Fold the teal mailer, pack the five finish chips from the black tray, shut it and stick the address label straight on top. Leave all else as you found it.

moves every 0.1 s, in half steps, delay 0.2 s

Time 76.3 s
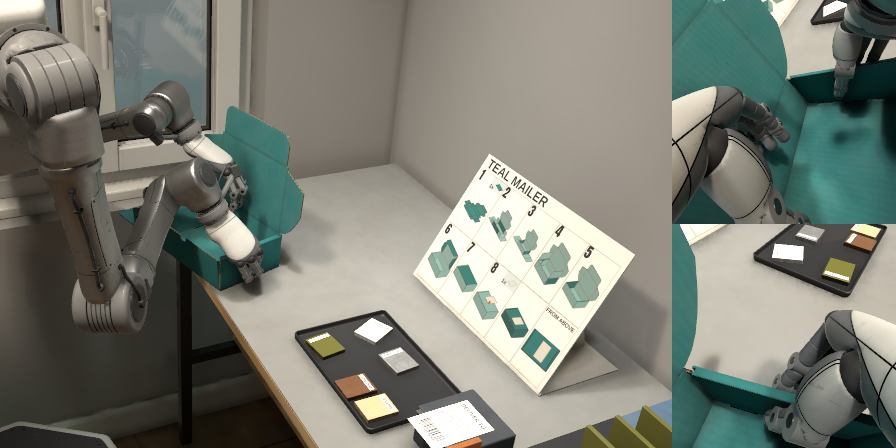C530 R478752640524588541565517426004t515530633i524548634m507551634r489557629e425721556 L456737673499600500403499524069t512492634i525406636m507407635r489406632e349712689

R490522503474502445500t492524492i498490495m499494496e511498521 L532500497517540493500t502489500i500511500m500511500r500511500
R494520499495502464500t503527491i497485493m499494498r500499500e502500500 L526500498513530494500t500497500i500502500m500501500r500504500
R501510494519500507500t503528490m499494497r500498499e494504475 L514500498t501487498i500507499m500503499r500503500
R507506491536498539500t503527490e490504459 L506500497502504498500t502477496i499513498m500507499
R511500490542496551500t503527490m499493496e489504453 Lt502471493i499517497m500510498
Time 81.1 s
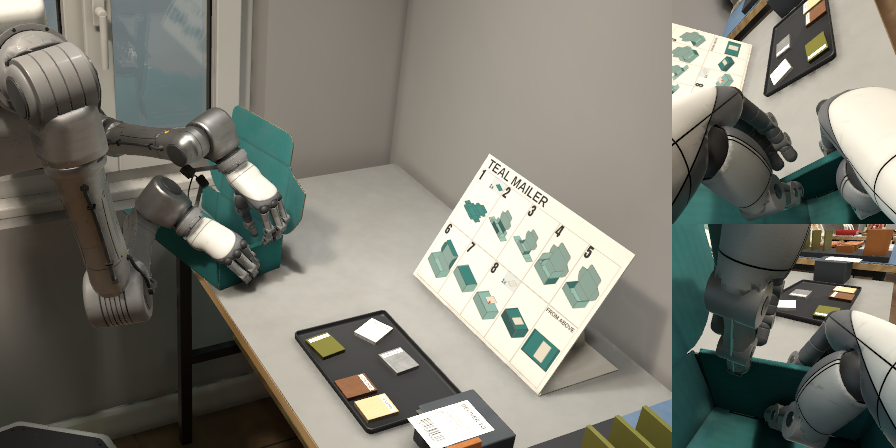C530 R477754640553580528563484424003t516533633i524552635m506552635r489555629e427721561 L478736650514598513420503559020t516467634i525431635m507431635r489430631e371704695

Rt502526491 L417472568493470505500t499506500i500495500m500495500r500495500
Rt502526491 L417482556489448508500t500503500i500498500m500498500r500498500
Rt502526491 L419490544487438508500t499505500i500496500m500496500r500496500
Rt502526491 L423494537487434508500t500502500i500498500m500498500r500498500
Rt502526491 L424498537487434510500t499505500i500495500m500495500r500495500
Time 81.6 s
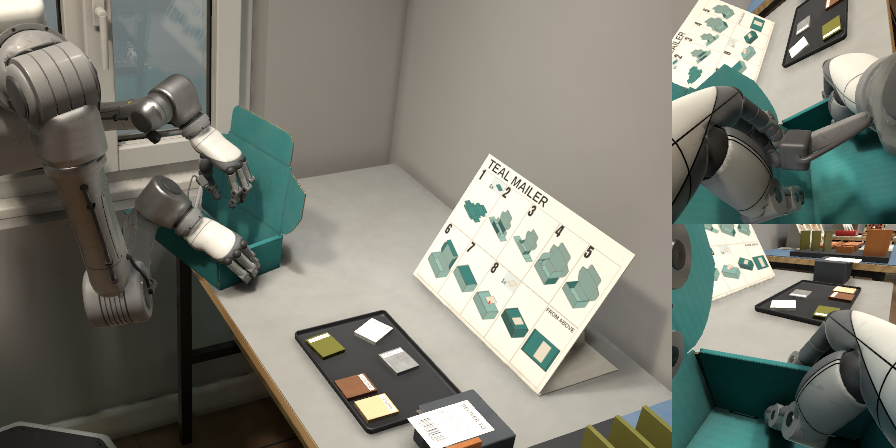C530 R477754640554580528563484424003t516533633i524552635m506552635r489555629e427721560 L455728669508599509405504531029t515472634i525427635m507427635r489426631e349707699

Rt502526491 L424498537487434510500t500501500i500498500m500498500r500498500
Rt502526491 L425496539487434508500t499504500i500496500m500496500r500496500
Rt502526491 L428496537489438508500t499506500i500494500m500494500r500494500
Rt502526491 L455498523493460507500t498510500i500491500m500490500r500490500
Rt502526491 Lt498511500i500489500m500489500r500489500
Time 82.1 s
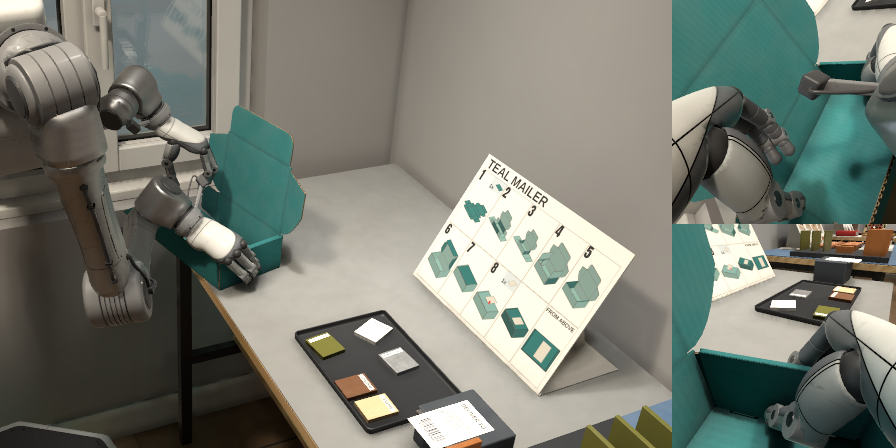C530 R477754640554580528563484424003t516533633i524552635m506552635r489555629e427721561 L436727678500600498402499478039t514477634i525422635m507422635r489421631e334715685

Rt502526491m500493496 Lm500492500r500492500
Rt502526491 Lt499505500i500495500
Rt502526491 L500500498r500498500
R503510493t502526491
R508508475498504498500t502526491
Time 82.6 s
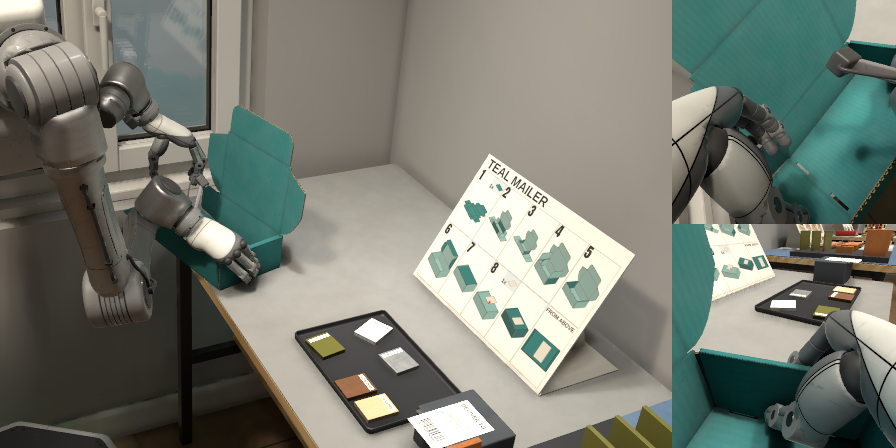C530 R477754640554580528563484424003t516533633i524552635m507552635r489555629e427721561 L432727680498600496406496467063t512489634i525409635m507409635r489409631e333715684

R516506455498510498500t503526491
R518504443498512500500t503526491
R516502441498512500500t503526491i496483492
R516502439498510498500t503526491m498492496
R516502441498512498500t503526491e479504469
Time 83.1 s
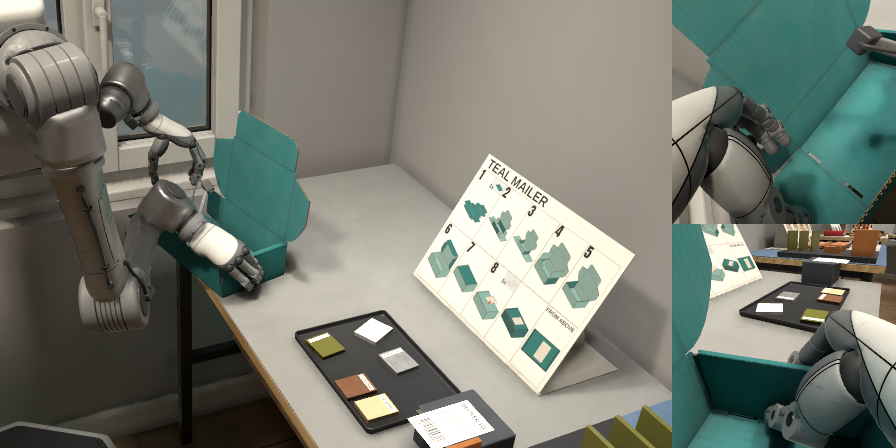C530 R480754631555580524558484420004t516533633i524552635m508552635r489555629e426721554 L432728680497600496406496467064t512490634i525409635m507409635r489408632e333715684

R514502441498512498500t503526491e476504471
R514502443498512498500t503526491e486500472
R516502443498512498500t503526491e496498470
R516504443500512498500t503526491e498498470
R514504443500512500500t503526491
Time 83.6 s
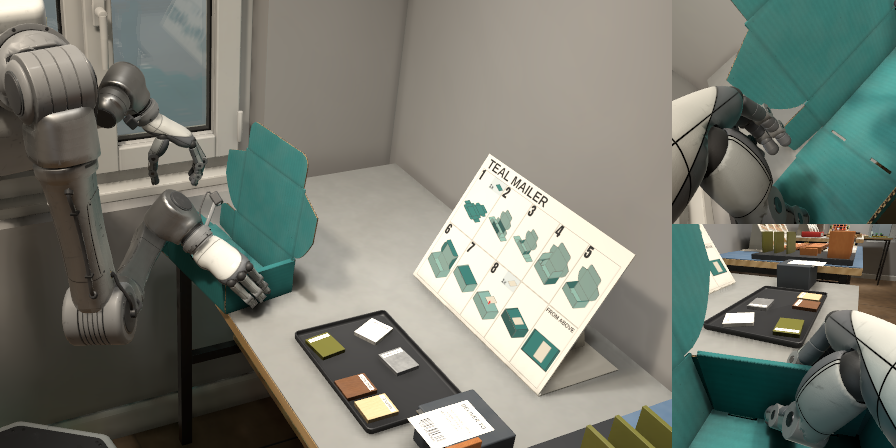C530 R484754616557580518550483415004t516533633i525552635m506552635r489555629e423722546 L432728680497600496406496467064t512490634i525409635m507409635r489408632e333715684

R515502447498512500500t502519495i497487495m500494497e485500478
R509502464t501507498i499496498m500498499e484502490
R504500485498504498500t500500499i499500500m500501500e493500497
Rt500500499i498501501r500501500
R499500496t500501500i500502501r500502500
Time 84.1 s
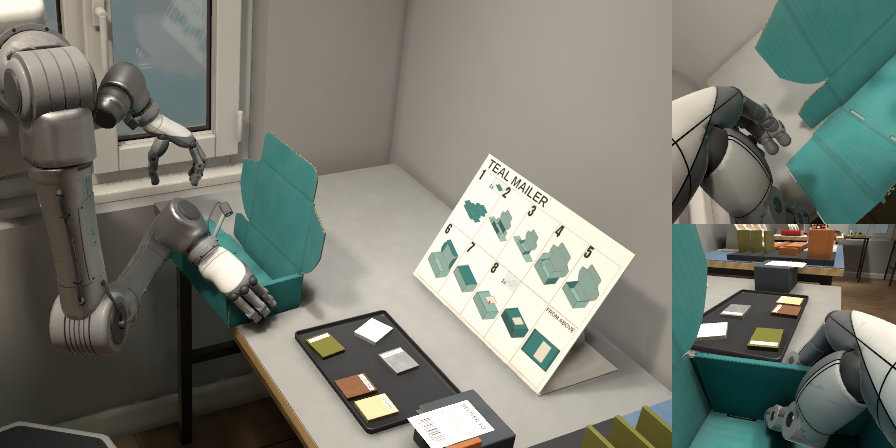C530 R487754607558580514543484411006t515530633i526552635m506552635r489555629e420722541 L432728680497600496406496467064t512490634i525409635m507409635r489408632e333715684

Rt500501500i500501500m500501500
Rt500499500i500504501m500503500r500504500
R500498498t499495500i500511501m500509500r500509501
Rt499495501i499509500m500511500r500510501
Rt499496501i499512500m500511500r500508501
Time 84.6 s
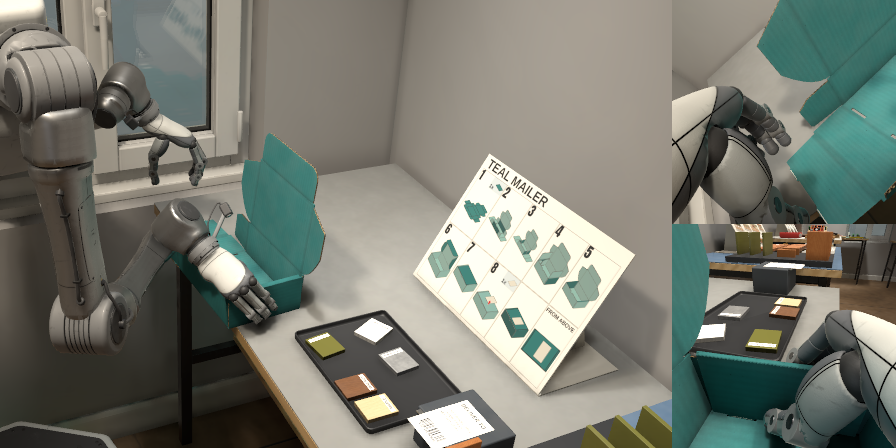C530 R487754606559580513543483411013t515528633i525557636m506557635r489560630e420722541 L433728680497600496406496467064t512490634i525409635m507409635r489408632e333715684

Ri500506499r500504501
Rt500501501
Rt500499500i500504499m500504500r500504501
Rt500497500i500505500m500505500r500505500
hold
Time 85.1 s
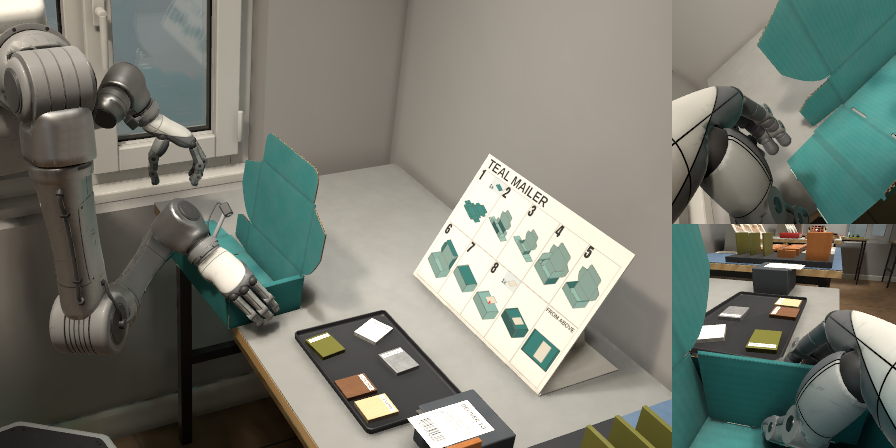C530 R487754606559580513543483411031t514522634i525569635m506569635r488570631e420722541 L433728680497600496406496467064t512490634i525409635m507409635r489408632e333715684

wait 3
Rt500502499
hold
hold
Rt500503500
hold
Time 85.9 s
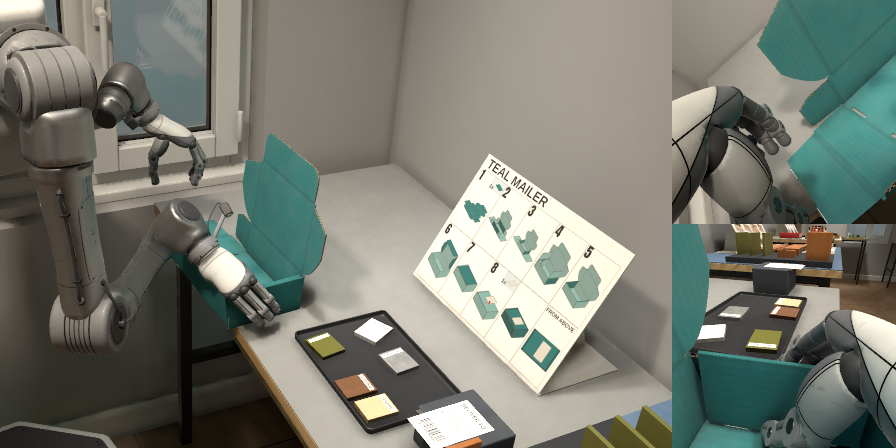C530 R487754606559580513543483411037t514519634i525572635m506572635r488573631e420722541 L433728680497600496406496467064t512490634i525409635m507409635r489408632e333715684

R498498498
R495496497t501503500
hold
hold
Rt500503500
hold
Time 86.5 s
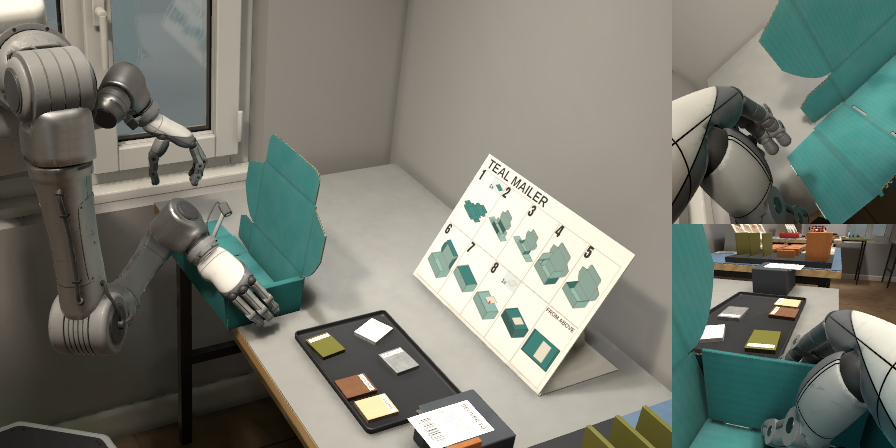C530 R487753606559580513543483411035t514521634i525572635m506572635r488573631e420722541 L433728680497600496406496467064t512490634i525409635m507409635r489408632e333715684

hold
hold
R500500498i500498500m500498500r500498500 L539496464500522498500t500498500i500502500m500502500r500502500
R500502498t500501500i500496500m500496500r500495500 L581494428498544498500t500495500i500503500m500501500r500504500
Ri500496500m500496500 L602492411498554498500t500499500i500501500r500501500
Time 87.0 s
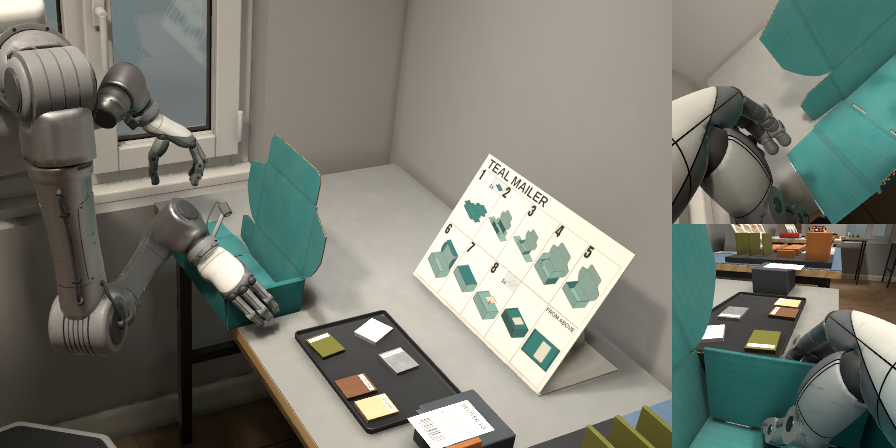C530 R487753606559580513543483411034t514522634i525572635m506572635r488573631e420722541 L435728677498600496404497472064t512489634i525409635m507410635r489409632e336715684

Ri500495500m500495500r500495500 L602492411498554498500t501497500i500504500m500504500r500503500
R500502498i500495500m500495500r500495500 L596492409501556496500t501496500i500505500m500505500r500505500
Ri500495500r500495500 L588494411505558491500t501494500i500507500m500506500r500507500
Ri500495500m500495500r500495500 L580500410508560487500m500505500
R498502500i500495500m500495500r500495500 L574506411512560484500t501495500i500506500m500506500r500506500
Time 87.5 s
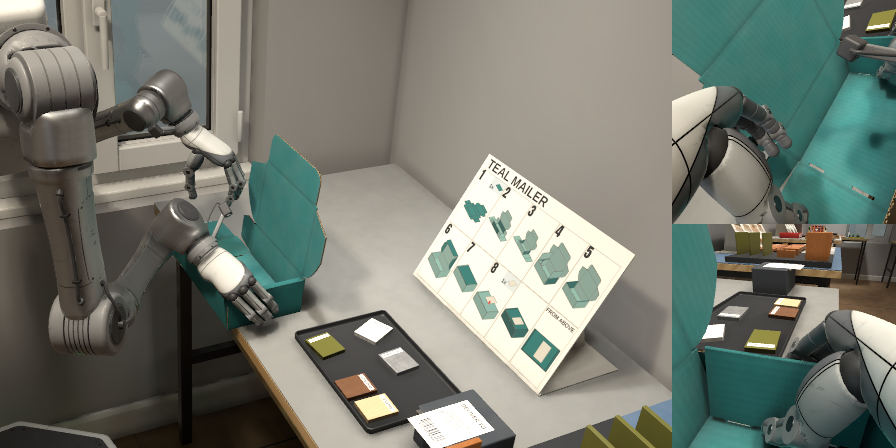C530 R487754606558580513543483411027t514522634i525565635m506565635r488566631e420722541 L459726656497600498401498517054t513484634i525415635m507414635r489414632e363710688

Ri500495500m500495500r500495500 L570508411514560484500t501493500i500507500m500508500r500505500
Ri500495500m500495500r500495500 L568508411514558484500t501491500m500509500r500506500e581462503
R500502498i500499500m500495500r500495500 L562512414512550484500t502490500i500505500r500506500e578464495
Rt501505500i499498499m501500500r500495500 L557516415508538489500t501497500i500505500m500505500r500505500
Rt501512499i499495498m500499499r500499499 L549524416503522493500t501497500i500505500m500504500r500506500
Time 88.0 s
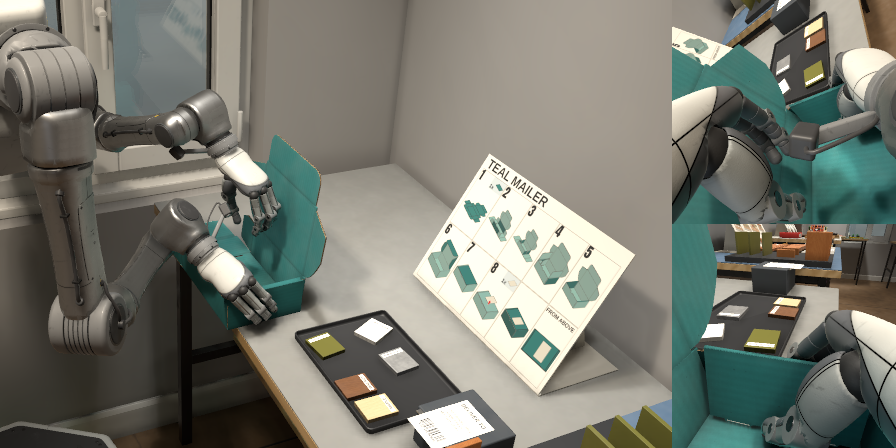C530 R487754606558580512543483411021t514522634i525559636m506558636r488558632e420722541 L480729632513599509426503567031t515473634i525425635m507426635r489424632e384701688

Rt502518497i498492497m500498498r500497499 L543530419t500501500i500501500m499500500
Rt502519495i498490496m500496497r500496498 L539534422t500494499i500502500m500501500
Rt500514496i498490496m500496498 L536532426t500499500m500501500
Rt499511497i498489496m500495498r500496498 L521520452i500501500m501500500
Rt499510498 L505506481t500495499i500504499m500502499
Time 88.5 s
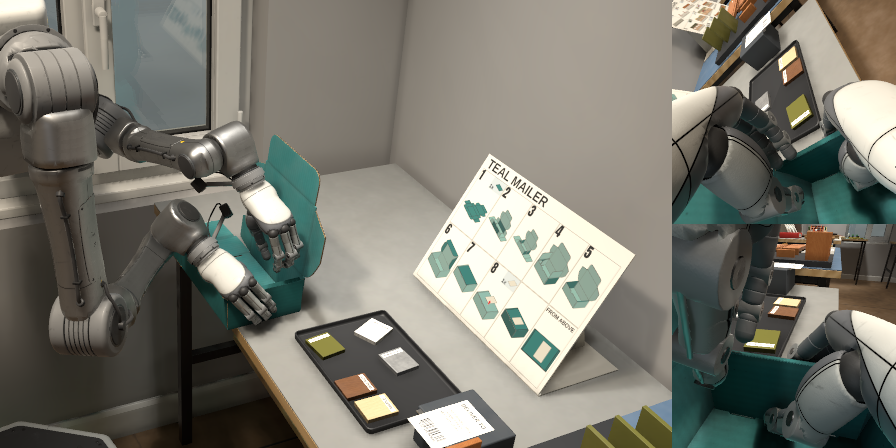C530 R487754606558580512543483411006t516534633i524556634m507556634r488555631e420722541 L491736613515598510433503574024t515469634i525429635m506429635r489430632e397699673

Rt499511497m500496499 Lt500500501i500501500m500501500
Rt499513497i498490497 L498498502500500498500t500498500i500501500
Rt499513497m499496500 L498500500t500494499i500503500m500502500
Rt499514496i498489496m499496499 L501508494503502493500t500501500i500499500m500500501
Rt498514496m499495499 L501516490507502491500i500499500e500498502
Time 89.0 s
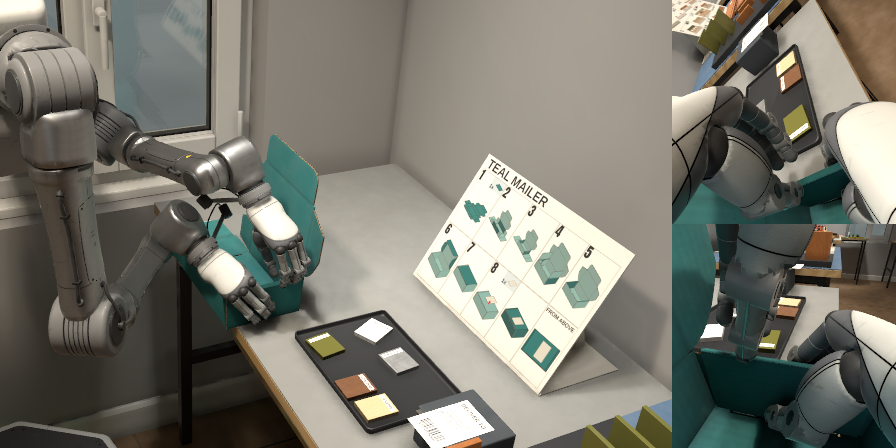C530 R487754606559580513543483411005t516533633i524554635m507554634r488554630e420722541 L494738609516598510433504574020t516467634i525431635m506430635r489430632e397699671

Rt498514496 L501520494505502493500m500499500e503492508
Rt498514496i499490496m500496498 L500520500e504492512
Rt497514496 L498516500e501498508
Rt497514496
Rt497514496 Lt501496499
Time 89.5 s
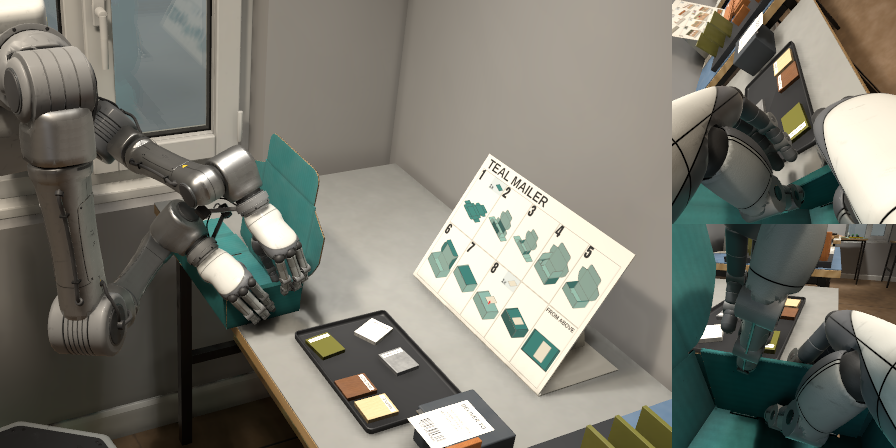C530 R487754606559580513543483411005t516533634i525554635m506553635r488554630e420722541 L494742608520597513434504575025t515471635i525431635m507431635r489430632e398699672

Rt497514496m500495498 Lt501495499
Rt496514496 Lt501494499
Rt496514496 Lt501493499
Rt496514496i497491496m499495497r501499500
Rt496514496 Lt501493499
Rt496514496 L498496500t501492499
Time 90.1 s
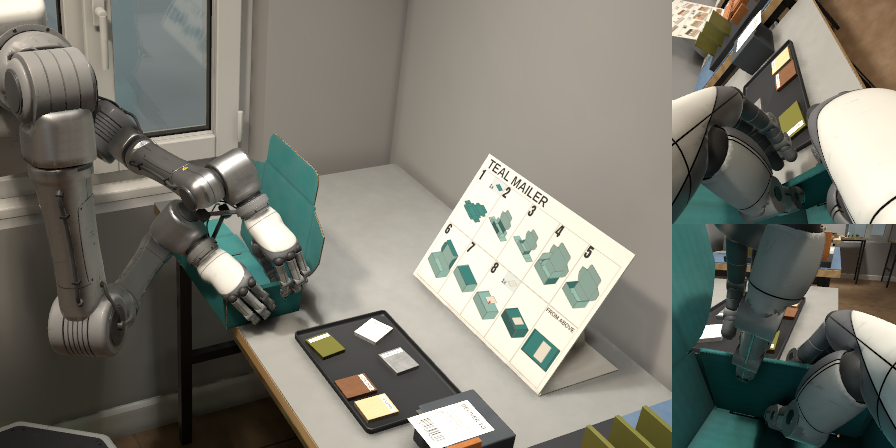C530 R487754606559580513543483411005t516533634i526554635m507553635r488554630e420722541 L494743607521597512434504575024t515471635i525431635m507430635r489430632e398699672

Rt495514496r500498499 L500482500
Rt495514496 L504468497
Rt495514496 L505478491t501493498e514486502
R498500502t495514496r500499500 L504500487e514486500
Rt495514496 L503516493t500500499e510490503
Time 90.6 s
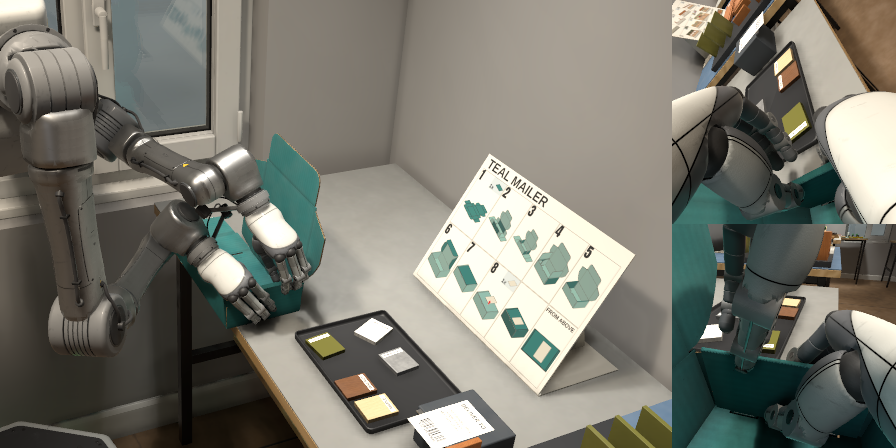C530 R487754606559580513543483411005t516533634i525554635m506553635r489554630e420722541 L495739607521597512434504575019t516466634i525431635m507430635r489430632e400697673

Rt494514496m500494497 L502526498t500499500e505494505
Rt494514496r500498499 L498526500t500498500e501500504
Rt494514496 L498526502
Rt494514496
Rt493514496r500499500
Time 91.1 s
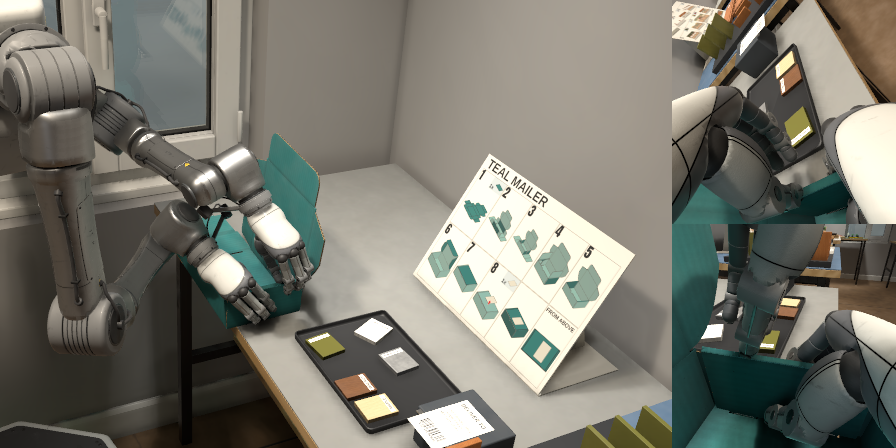C530 R487754605559580512543482411005t516533634i525554635m506553635r489553631e420722541 L496740606521597514435504576022t515469634i525431635m507430635r489430632e402694674

Rt493514495
Rt493514495 Lt500497501
Rt493514495r500498499
Rt493514496i497491497
Rt495511497i498493497m500495497
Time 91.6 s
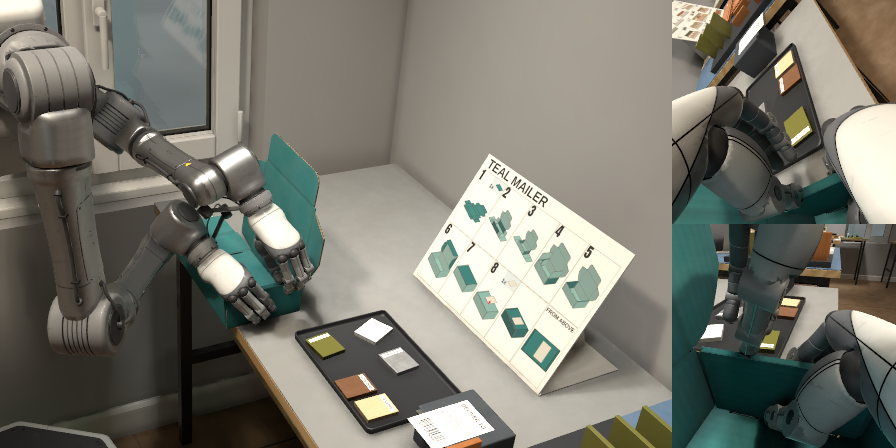C530 R487754605559580512543482411005t516533633i525554635m506553635r489553631e420722541 L496739606520597514435503576022t515469635i525431635m507430635r489430632e403694674

R498498502t498504499i500498499m500498499r500499500
Rt500501500i501500500m500499500r500500501 L499522504
R498496502t500500499i501502500m500501500r500501500 L499510504496500499500t501495499
Rt500502500i500501500m500499500r500499500 L497494505
R498494502t500502500m500499500r500500499 L497478505t501495499
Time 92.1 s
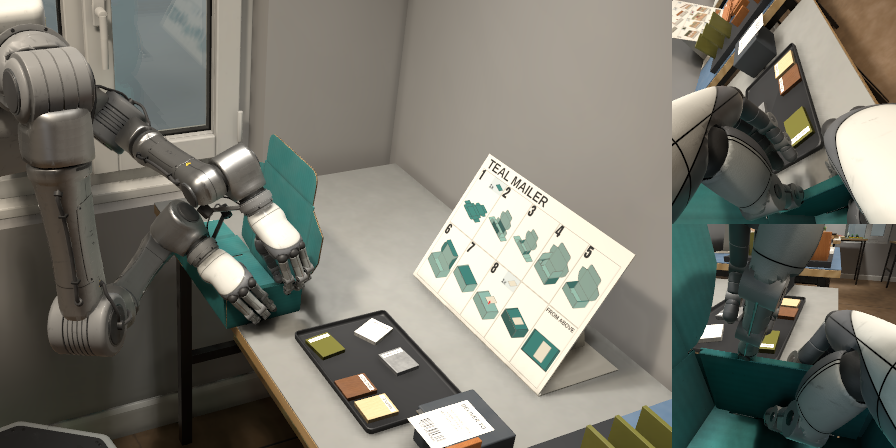C530 R487754605559580513543483411007t515531634i526554636m507554635r489554632e420722541 L496739606520597514435503576022t515469635i525431635m507430635r489430632e403694674

Rt500501500i500502500m500502500r500502500 L496464503498502498500
Rt500497499i500506500m500506500r500506500 L496472499t500500499
Rt499493499i501513498m500511500r500511500 Lt500503500
Rt499491499i501528498m500515500r500514500
Rt499495500i500518499m500513500r500510500 L498498500
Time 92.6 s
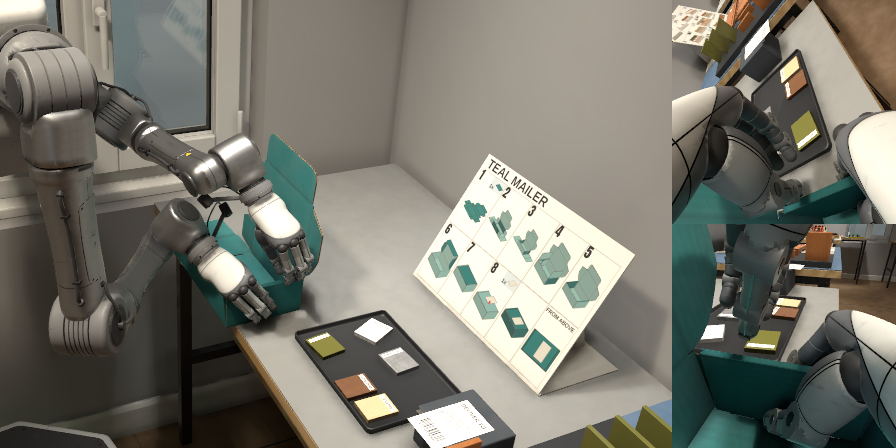C530 R487753606559580513543483411015t515527633i525558635m507559635r489559631e420722541 L495735606521597512435504576019t516466634i525431635m507430635r489430632e403693676

Rt500500501i499508501m500509501r500510501
Rt500503501i499497501
Rt501503501
Rt501503500r500501500
Rt501503500i500499500 L496498503
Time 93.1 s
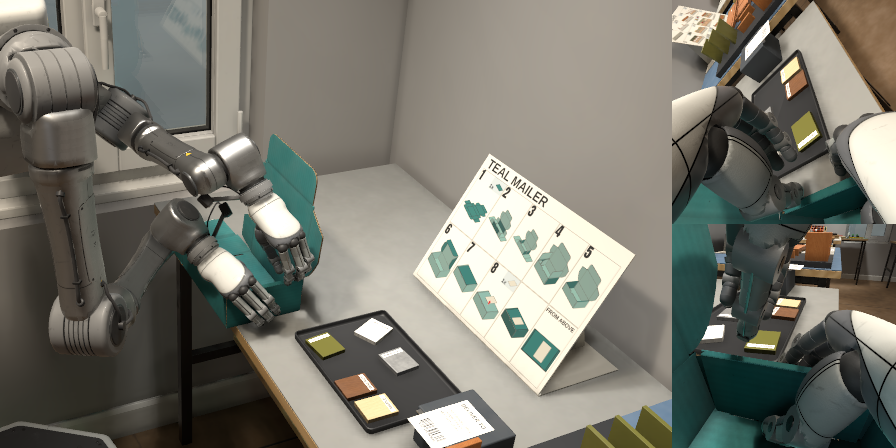C530 R487753606559580513543483411032t514525634i525573635m507573636r489573632e420722541 L495735606521597512435504576021t516468634i525431635m507430635r489430632e403693676

R496498503t501503500
Rt500503500
L496498501
hold
hold
L477482538
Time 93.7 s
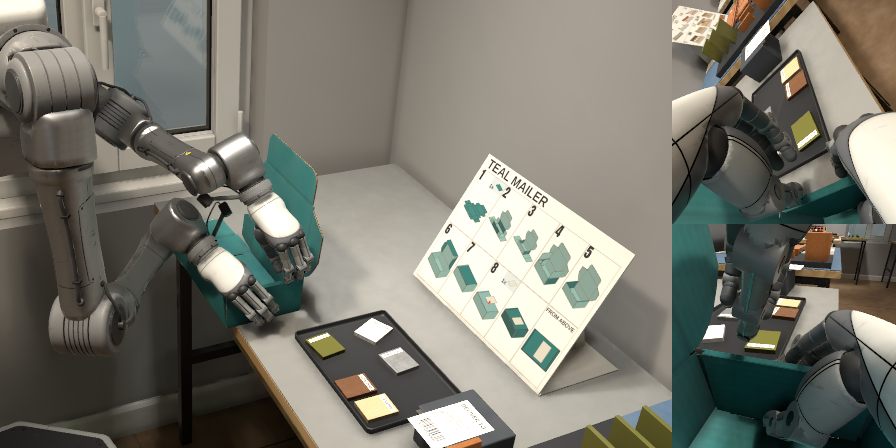C530 R487753606559580513543483411028t515529634i525573635m507573636r489573632e420722541 L495734606521597512435504576021t516468634i525431635m507430635r489430632e403693676

L454466575
L443458597
L443460597498498500500t500503500i500498500m500498500r500498500
L443464593496488503500t499504500i500496500m500497500r500497500
L441472585493476507500t500502500i500498500m500498500r500498500
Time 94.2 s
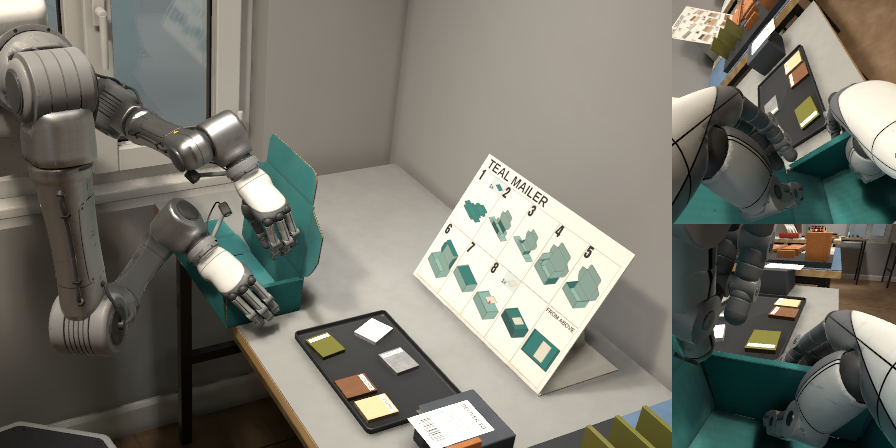C530 R487753606559580513543483411028t515529634i525573635m507573636r489573632e420722541 L484726626521597512434506575023t515469634i525430635m507430635r489429632e393692693

L446482574489464510500t499504500i500496500m500496500r500496500
R496494499500496502500t500498500i500502500m500502500r500502500 L452492561490458512500t500502500i500498500m500498500r500498500
R488466498506482511500e480498477 L455496555490456512500t499505500i500495500m500495500r500495500
R481436495511470521500e472496458 L457494553487456510500t500502500i500499500m500498500r500499500
R480426489511472519500t499496500i500504500m500504500r500504500e469496466 L455494553487454510500t499504500i500496500m500496500r500496500
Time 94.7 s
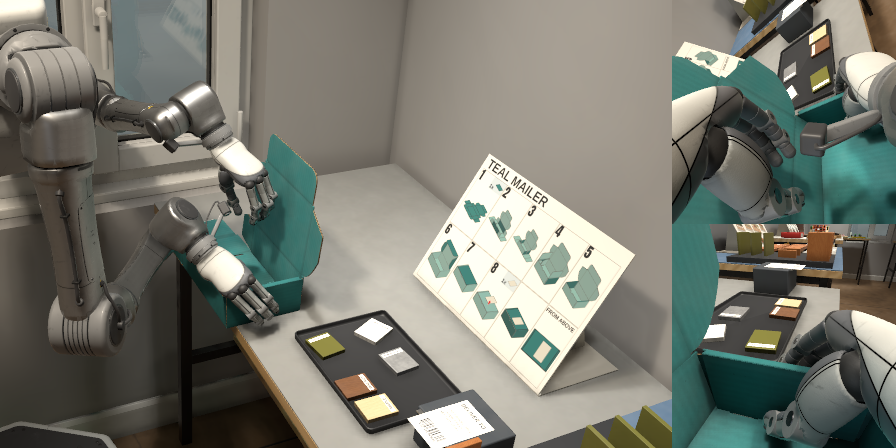C530 R485749606553583519551488415031t515527634i525574635m507574636r489575632e418722539 L471723644510599507413506549034t515474634i525424635m507424635r489424632e377697701

R486436484506482513500t500499500i500501500m500502500r500501500e469500484 L455498555489452510500t500501500i500499500m500499500r500499500
R492446485501488508500t499496500i500504500m500504500r500504500 L456504561491448509500t499505500i500495500m500495500r500495500
R496454486497484505500t500499500i500501500m500501500r500501500 L455506565493444507500t500502500i500499500m500499500r500499500
R495468495488466504500t499496500i500504500m500504500r500504500e498494472 L455512567495438505500t499505500i500496500m500496500r500496500
R494478501484448502500t500499500i500501500m500501500r500501500e508488454 L453516567498434502500t500501500i500499500m500499500r500499500
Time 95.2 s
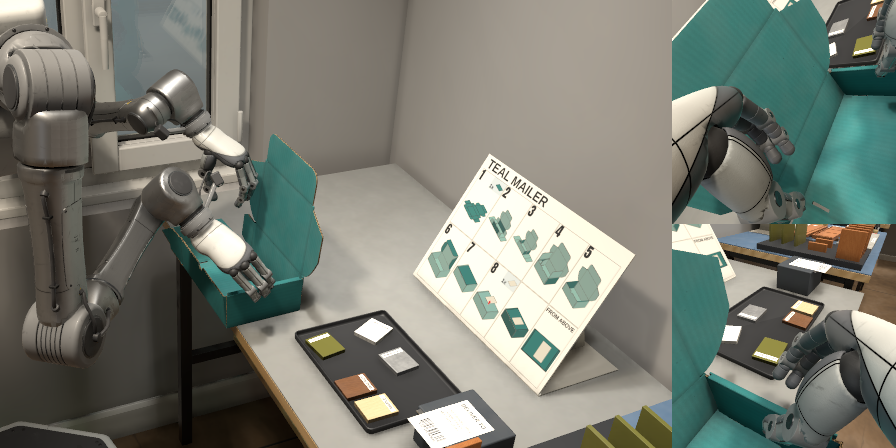C530 R482734603539587530567495426038t514524634i525578635m507578636r489579632e413721532 L459723659502600499400502504042t514478634i525421635m507420635r489420632e362704699

R495484505482440499500t499496500i500504500m500504500r500504500e536482438 L453518567500432500500t499504500i500495500m500495500r500495500
R495488509480438499500t500499500i500501500m500501500r500501500e559476431 L456518563502436500500t499506500i500493500m500493500r500493500
R495492511480436499500t499496500i500504500m500504500r500504500e565470434 L473514540502460502500t498510500i500490500m500490500r500490500
R498492512480436501500t500499500i500501500m500501500r500501500e572464435 Lt498511500i500489500m500489500r500489500
R498492512482438501500t499496500i500504500m500504500r500504500e576460441 Lt498511500i500489500m500489500r500489500
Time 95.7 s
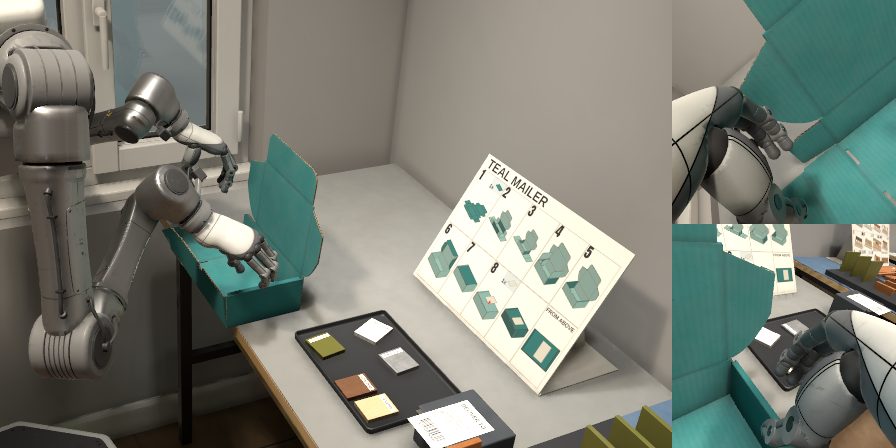C530 R480731605523593530594487468045t514521634i525581635m507582636r489582632e422716518 L450727673502600498409502458056t513485634i525413635m507412635r489412632e350711691

R496492513482436501500t500499500i500501500m500500499r500501500e581454446 L498498498t498511500i500489500m500489500r500489500
R493492511482436501500t499496499i500504500m500504499r500504500e584448452
R493492511480438501500t500499500i500501500m500501500r500501500e587442459
R496492513480438499500t499496500i500504500m500504500r500504500e590438467
R494492515480436501500t500498500i500501500m500501500r500501500e593434475
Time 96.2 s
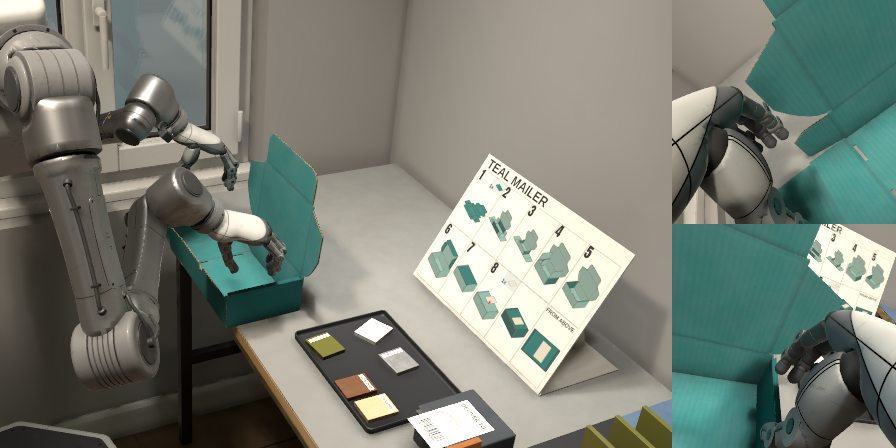C530 R479730608508597521596486526053t513516634i525586635m507586635r489586632e443704505 L450727674502600499410501457085t510500634i525398635m507398635r489398632e350711691

R494494515480436501500t499495500i500504500m500504500r500505500e594430482
R494492515482438501500t500499500i500501500m500501500r500501500e594426491
R494492513482438501500t499496500i500504500m500504500r500504500e591424501
R494492513482442503500t499494500i500506500m500506500r500506500e582428508
R497494508488462502500t499491500i500510500m500510500r500509500
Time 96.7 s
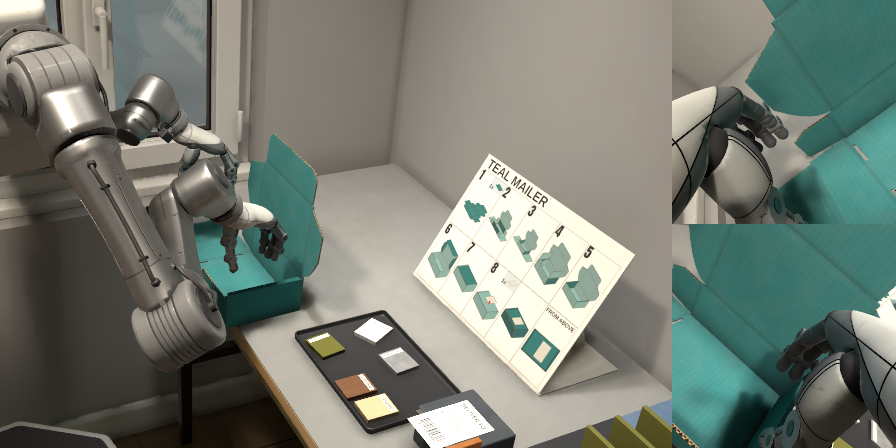C530 R477729612501600503561497579062t512512634i525590635m507590635r489591632e466686501 L450727674502600499410501457086t510500634i525398635m507398635r489398632e350711691

Rt498490500i500511500m500511500r500511500
hold
hold
hold
B496494498
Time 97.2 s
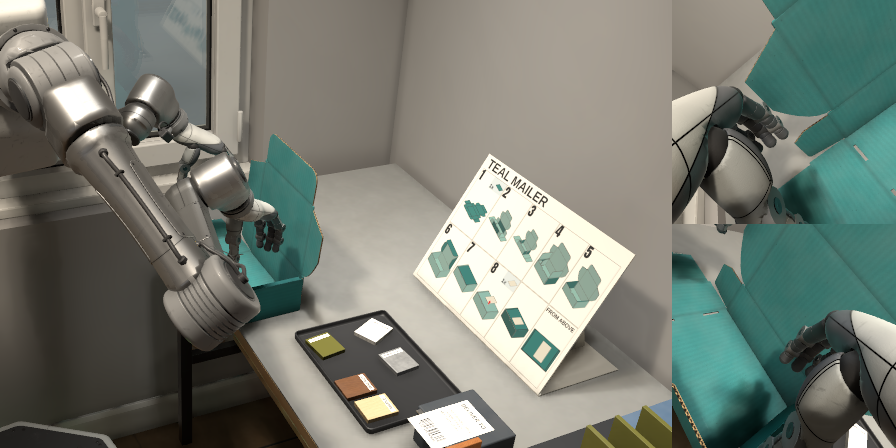C530 R477728612500600500552500585085t510501634i525602635m507602635r489602632e473680502 L450727674502600499410501457086t510500634i525398635m507398635r489398632e350711691

B489482495
R497498494500500500500 B481470492
B475460489
B470452486
B467448485
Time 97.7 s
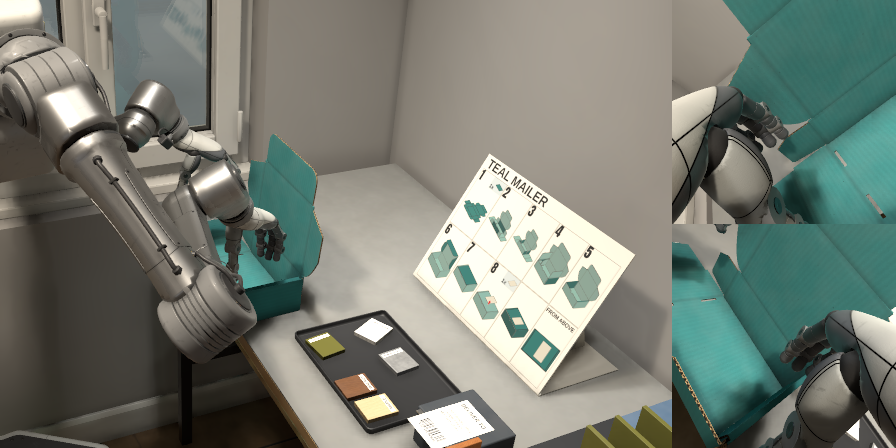C530 R478728593500600500555500584085t510500634i525602635m507602635r489603632e472680486 L453727655502600499408501460086t510500634i525398635m507398635r489398632e354711678

B467448486
B469452486
B473458488
B479467490
B487478494
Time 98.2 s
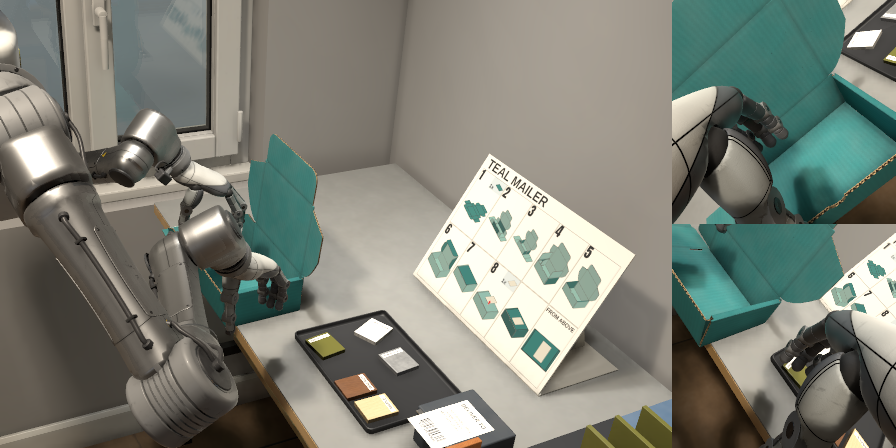C530 R481728560500600500558500581085t510500634i525602635m507602635r489603632e469680451 L459727623502600500407501464086t510500634i525398635m507398635r489398632e360711648

hold
hold
hold
hold
hold
